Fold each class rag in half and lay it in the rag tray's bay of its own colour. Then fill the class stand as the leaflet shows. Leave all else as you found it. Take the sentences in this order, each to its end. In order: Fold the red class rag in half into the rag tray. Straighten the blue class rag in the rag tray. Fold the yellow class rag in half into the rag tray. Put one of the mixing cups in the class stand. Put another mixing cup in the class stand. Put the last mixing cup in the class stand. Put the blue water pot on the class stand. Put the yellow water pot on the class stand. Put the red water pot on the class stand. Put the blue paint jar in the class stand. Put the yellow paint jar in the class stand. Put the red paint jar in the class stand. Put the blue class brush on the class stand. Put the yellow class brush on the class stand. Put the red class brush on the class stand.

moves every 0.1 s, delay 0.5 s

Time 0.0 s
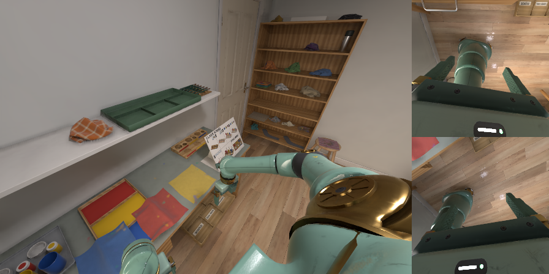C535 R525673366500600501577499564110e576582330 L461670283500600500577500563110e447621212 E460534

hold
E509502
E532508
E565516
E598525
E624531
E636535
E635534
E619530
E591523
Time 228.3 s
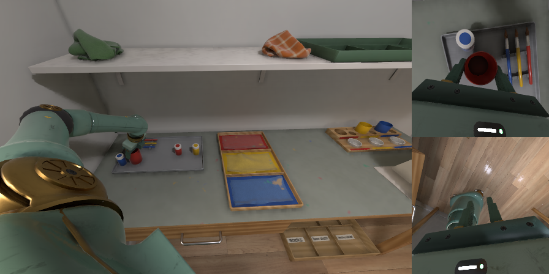C540 R602626241504600504575499434030e613578168 L405644391460590514533500594063e404555327 E541539

hold
L500500500500500500500
L500500500
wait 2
L500491499
L500480499
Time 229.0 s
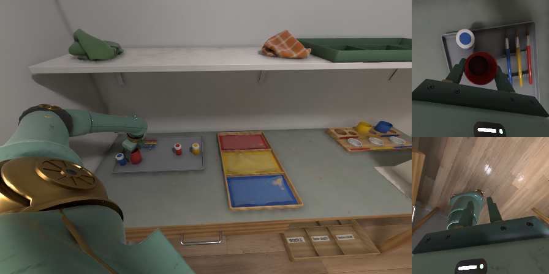C540 R602626241504600504575499434030e613578168 L405644391460591514534500594062e404555327 E541539

L500469500
L500463500
L500467500
L500475500
L501486501500501500500
L503493502500502500500
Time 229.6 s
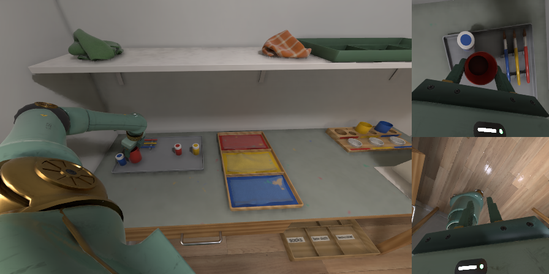C540 R602626241504600504575499434030e613578168 L406640390460591514534500594062e403552326 E541539

L506498503500504500500
L509498504500506500500
L512498505500508500500
L515498506500510500500
L517498508500512500500
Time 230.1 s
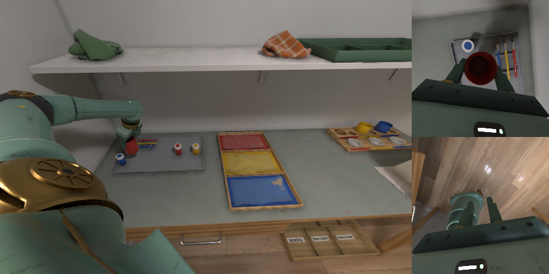C540 R602626241504600504575499434030e613578168 L406625391460591515535500594062e400545323 E541539

L519498509500513500500
L521498509500514500500
L523499510500515500500
L525498511501517500500
L526498511501517499500
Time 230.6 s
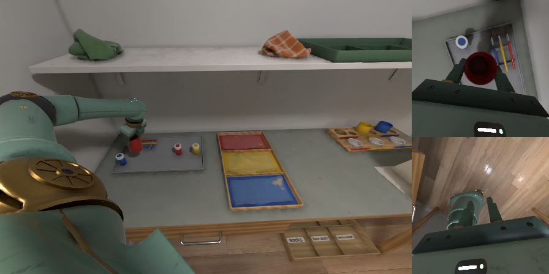C540 R602626241504600504575499434030e613578168 L411624393462591519546500589062e400546324 E541539

L526499511500518500500
L527499511500518500500
L528499512500518500500
L528499512500519500500
L528499511501519500500
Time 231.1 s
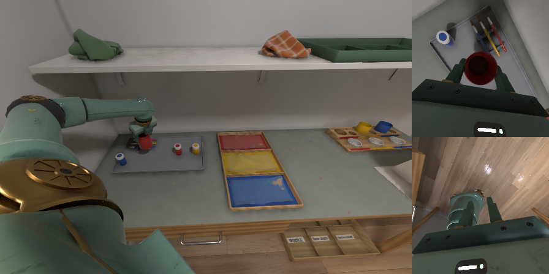C540 R602626241504600504575499434030e613578168 L425623399470591530571500570062e403550326 E541539

L528498511501518499500
L527498511500518499500
L526499511500517500500
L526500510500517500500
L525499509501516500500
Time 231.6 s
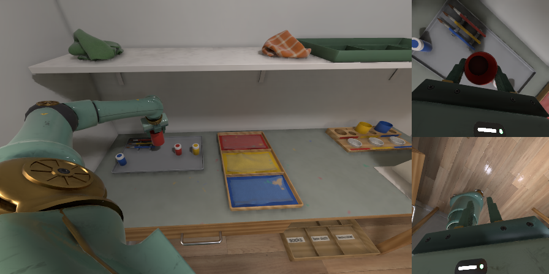C540 R602626241504600504575499434030e613578168 L440623406482591538591501542062e408555329 E541539

L523498508501514500500e511503506
L521499507500513500500
L519499507500512500500
L516500506500511500500
L513499505500509499500
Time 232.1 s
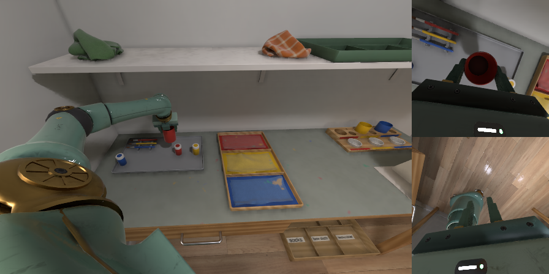C540 R602626241504600504575499434030e613578168 L453623411495591541599500513062e413559332 E541539

L511499504500507499500
L507499502501505500500
L504499501501503500500
hold
hold
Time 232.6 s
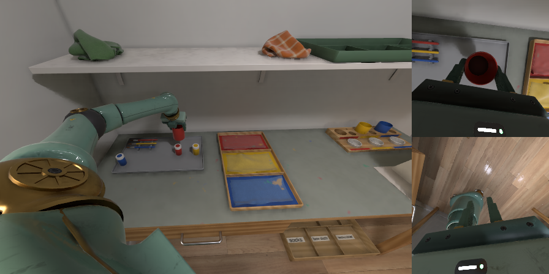C540 R602627241504600504575499434030e613578168 L465623416505591542599500486062e420562335 E541539

hold
hold
B501499500
B502498500
B504497500
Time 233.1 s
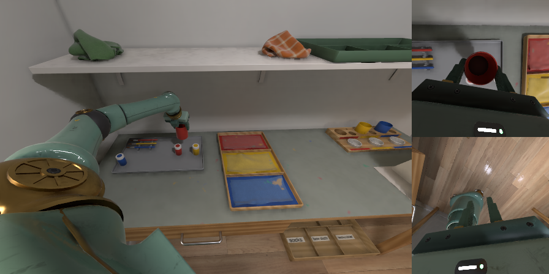C540 R602627241504600504575499434030e613578168 L468623417509590542598500480062e421563336 E541539

B505495500
B506494500
B508493500
B509492500
B510491500
B511490500
B513489500
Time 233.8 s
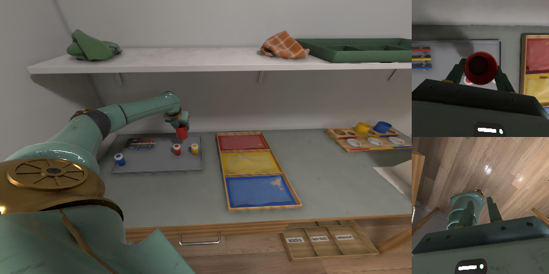C540 R602626241504600504575499434030e613578168 L468623417509590542598500480062e421563336 E541539

B514487499
B515486499
B516486500
B517485500
L500500500 B518483500
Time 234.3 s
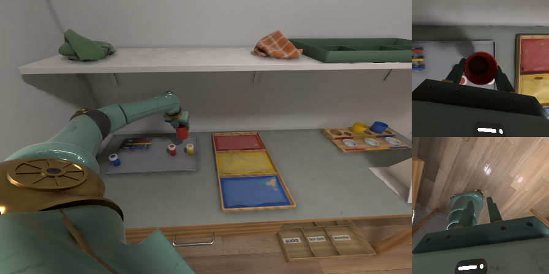C540 R602627241504600504575499434030e613578168 L468623417509590542598500480062e421563336 E541539

B519482500
B520482500
B522481500
B523480500
B523479499
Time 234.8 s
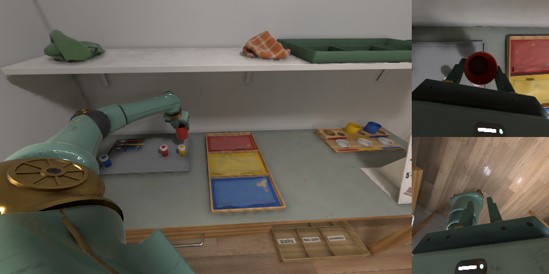C540 R602626241504600504575499434030e614578168 L468623417509590542598500480062e421563336 E541539

B524478499
B525477500
B526476500
B527476500
B527476500
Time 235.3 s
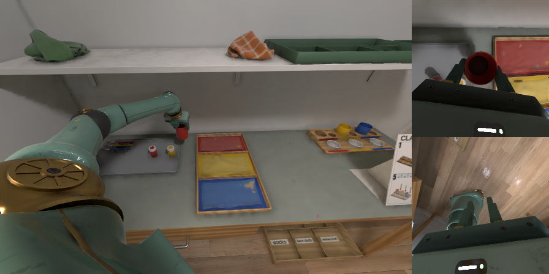C540 R602626241504600504575499434030e614578168 L468623417509590542598500480062e421563336 E541539

B528475499
B529474499
B529473500
B530473500
B530472499
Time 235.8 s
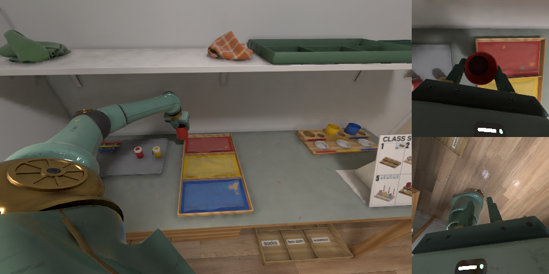C540 R602627241504600504575499434030e613578168 L468623417509590542598500480062e421563336 E541539

B531472499
B531472500
B531471500
B532471500
B533471500
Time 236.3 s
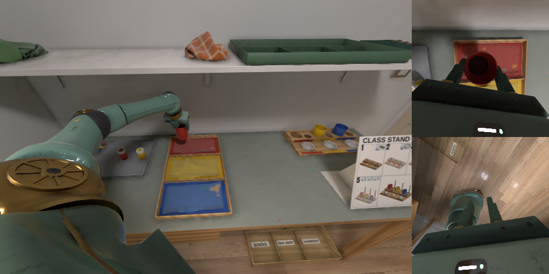C539 R602627241504600504575499434030e613578169 L468623417509590542598500480062e421563336 E541539

B533471499
B532470499
B532470500
B533470500
B533470499
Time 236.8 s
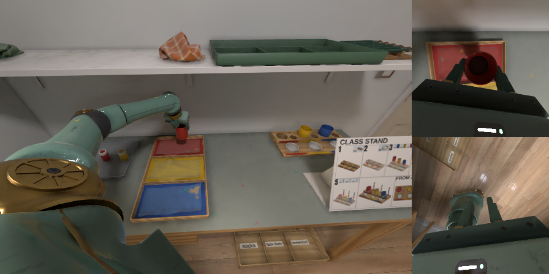C539 R602627241504600504575499434030e613578169 L468623417509590542598500480062e421563336 E541539

B533470499
B533471500
B533471500
B532471499
B532471499
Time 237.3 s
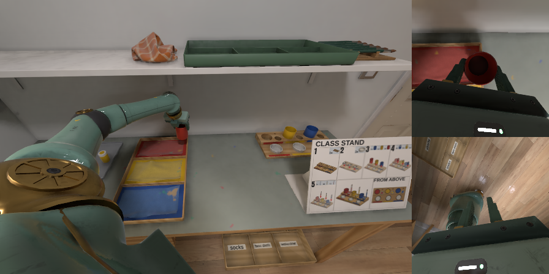C539 R602626242504600504575499434030e613578169 L468623417509590542598500480062e421563336 E541539

B532471500
B531471500
B531472500
B531472500
B530472499
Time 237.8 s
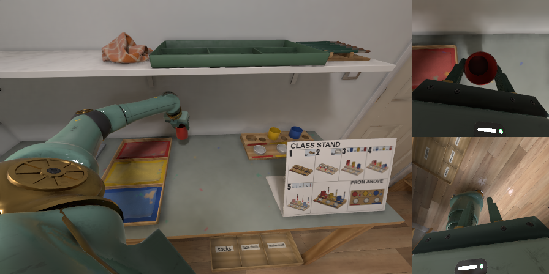C540 R602627241504600504575499434030e613578168 L468623417509590542598500480062e421563336 E541539

B530473499
B529474500
B528474500
B528475500
B527476500
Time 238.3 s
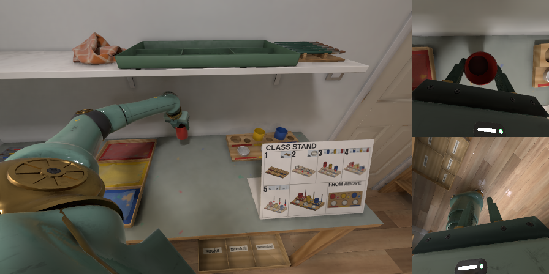C540 R602627241504600504575499434030e613578168 L468623417509590542598500480062e421563336 E541539

B526476499
B526477499
B525478500
B524478500
B523479500
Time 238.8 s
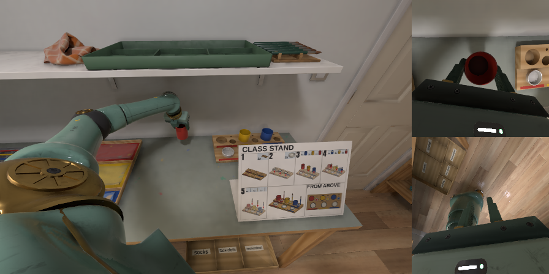C539 R602627241504600504575499434030e613578168 L468623417509590542598500480062e421563336 E541539

B522480500
B521481499
B520482499
B519483500
B518484500
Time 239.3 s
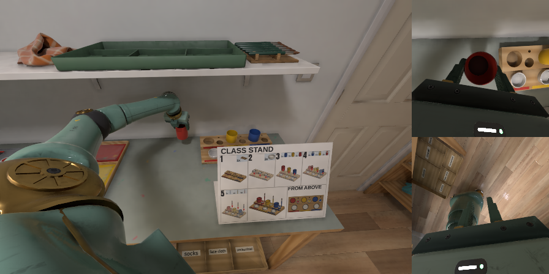C540 R602627241504600504575499434030e613578168 L468623417509590542598500480062e421563336 E541539

B516485500
B515486500
B515487500
B513488500
B512489500
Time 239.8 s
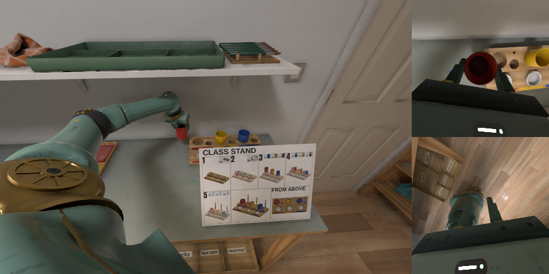C540 R602627241504600504575499434030e613578168 L468623417509590542598500480062e421563336 E541539

B511490499
B510491499
B508492500
B507494500
B506495500
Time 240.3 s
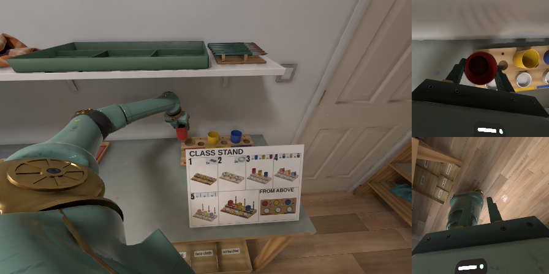C540 R602627241504600504575499434030e613578168 L468623417509590542598500480062e421563336 E541539

B505496500
B503497500
B502498500
hold
hold
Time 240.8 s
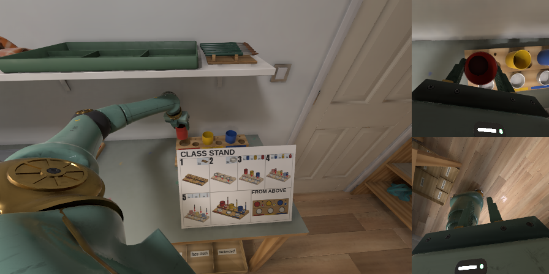C540 R602627241504600504575499434030e613578169 L468623417509590542598500480062e421563336 E541539

L499501500
L498511503
L497521505
L498522504
L499518502
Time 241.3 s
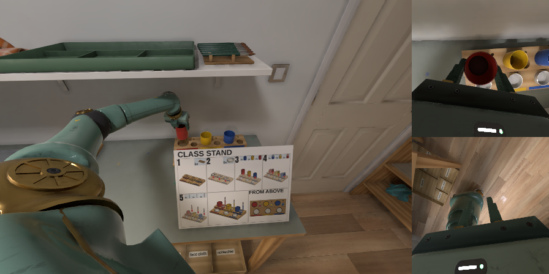C540 R602627241504600504575499434030e613578168 L468623417509590542598500480062e421563336 E541539

L499514500
L500509499
L500504499
hold
hold
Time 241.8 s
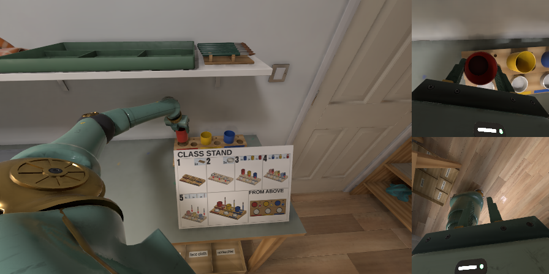C540 R602627241504600504575499434030e613578168 L467630418509591541598500480062e423566336 E541539

L500499500
L500500500
L500501500
L500502500
L500504500
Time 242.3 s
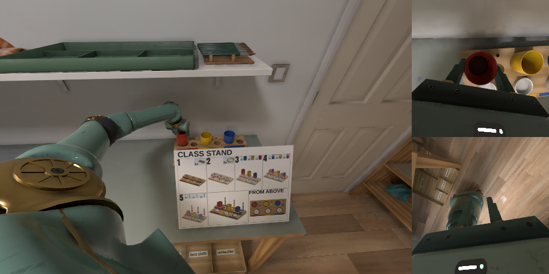C540 R602627241504600504575499434030e613578168 L467635419509590542598500480062e425568336 E541539

L500505500
L500505500
L500504499
L500504500
L500503500
hold
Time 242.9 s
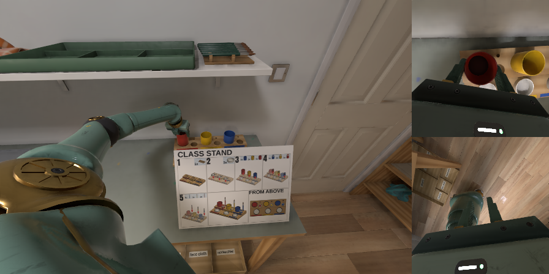C540 R602627241504600504575499434030e613578168 L467636419509590542598500480062e425569336 E541539

hold
hold
L500501500
L500503500
L500506500
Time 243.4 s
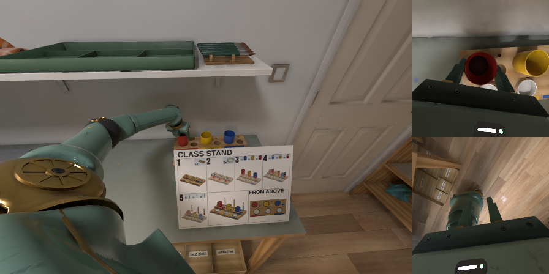C540 R602627241504600504575499434030e613578168 L467638419509590542598500480062e426570336 E541539

L500509500
L500510500
L500509500
L500507500
L499505500
L499505500
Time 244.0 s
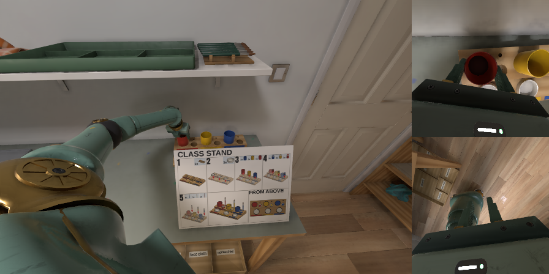C540 R602627241504600504575499434030e613578168 L467640419509590542598500480062e427571336 E541539

hold
hold
hold
L499504500
L499503500500500500518
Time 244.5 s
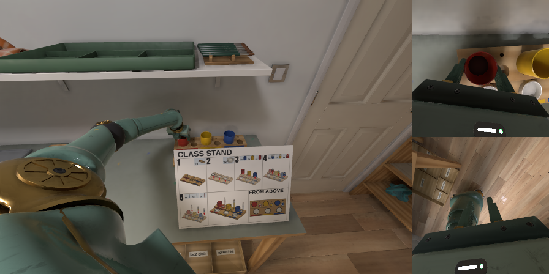C539 R602627242504600504575499434030e613578169 L467643419508590542598500480062e428572336 E541539

L499502500
hold
L500498499
L500498499
hold
L500497500
L500486500
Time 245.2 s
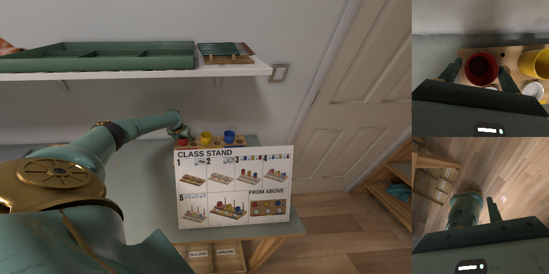C540 R602626241504600504575499434030e613578168 L467644419508590542598500480080e428572336 E541539

L499474499
L499469499
L499471499
L497482498499501500500
L492494495498502500497
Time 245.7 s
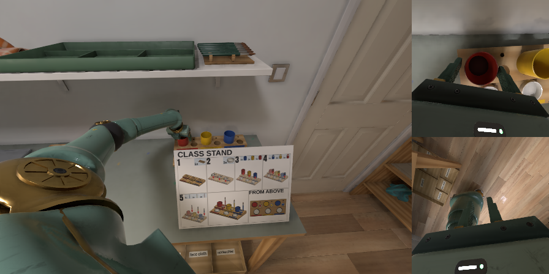C540 R602627241504600504575499434030e613578168 L467643419509590542598500480080e428572336 E541539

L484499491497503501507
L477500486496504502507
L470500482495505502500
L465502479494506502504
L461502477493507503500
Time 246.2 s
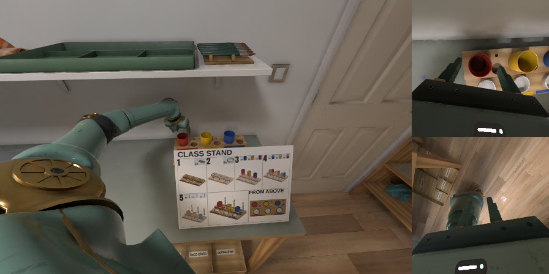C540 R602627241504600504575499434030e613578168 L466630418509591541598500479080e423566336 E541539

L457502475492507504500
L454502472492508504500
L452502471491508503494
L450502471491508503500
L450502471492509504494
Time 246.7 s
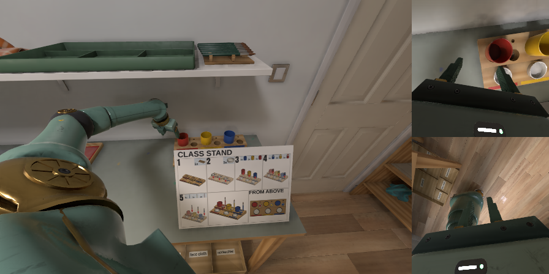C540 R602627241504600504575499434030e613578168 L449631408509594532595502469077e410558330 E541539

L452502472492508504500
L454501473492508503500
L457501475492507503500
L462500477493506503496
L468500481494505503500
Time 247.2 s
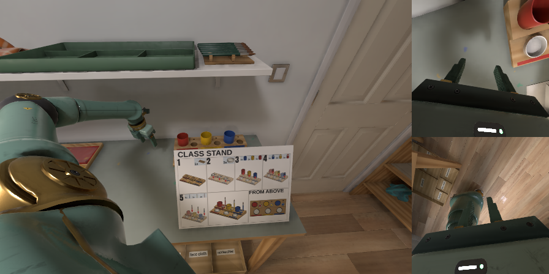C540 R602627241504600504575499434030e613578168 L423632393506598517589503454059e399544323 E541539

L474500484496505502500e495497494
L481500489497503502500e496499495
L488500493498502501500
L493500496
L498500499499500500503
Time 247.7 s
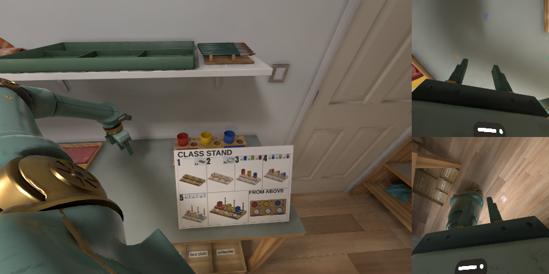C540 R602627241504600504575499434030e613578168 L403632381502600504583501444055e397536320 E541539

hold
L501500500500500500496
hold
hold
hold
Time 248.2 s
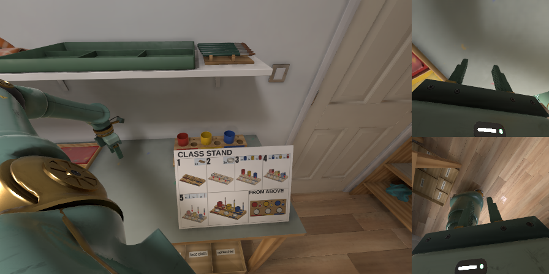C540 R602627241504600504575499434030e613578168 L395632377500600500580500440055e395535318 E541539

B499501500
B498502500
L499500499 B497503500
B495505500
B493507500
B491508500
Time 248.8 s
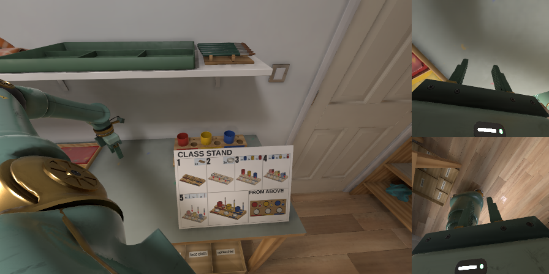C540 R602627241504600504575499434030e613578168 L395632377500600500580500440054e395535318 E541539

B490509500
B488511500
B487513500
B486514500
B484515500
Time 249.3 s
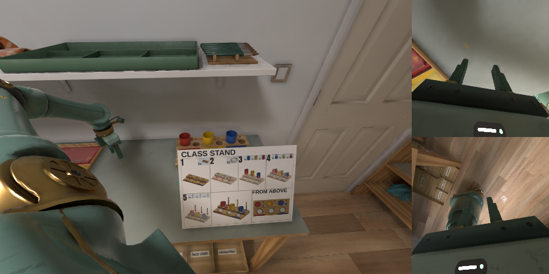C540 R602627241504600504575499434030e613578168 L395633376500600500580500440054e395535318 E541539

B482517500
B481518500
B480519500
B479521500
B477522500
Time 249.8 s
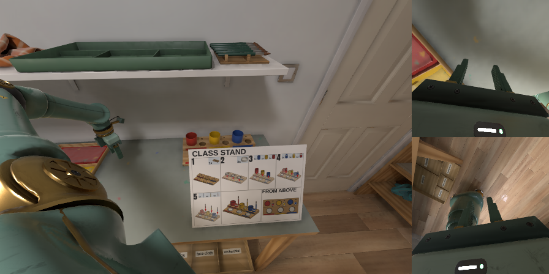C540 R602627241504600504575499434030e613578168 L395633376500600500580500440054e395535318 E541539

B476523500
B475524500
B473525500
B472526500
B472527500
